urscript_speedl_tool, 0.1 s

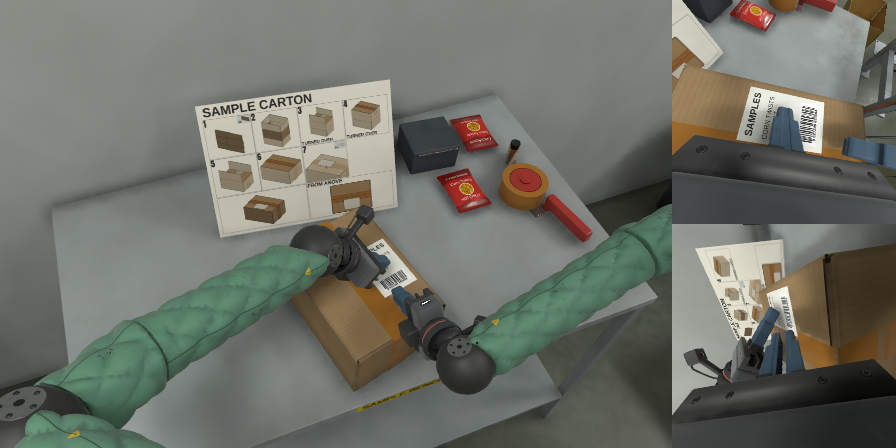R 130 943 551, -38 42 82, 23 91 -35, 6. L 103 960 636, 60 71 38, 54 -1 -84, 0. Base. Camera 1110, 1 80 60, 100 -2 0

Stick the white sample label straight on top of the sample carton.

speedl(in_tool([0.036, -0.023, -0.033, 0.00, 0.00, 0.00]), a=5) # right
rq_move(236) # right
speedl(in_tool([0.000, 0.000, 0.000, 0.00, 0.00, 0.00]), a=5) # left
rq_move(255) # left
set_base([0.000, 0.000, 0.00])
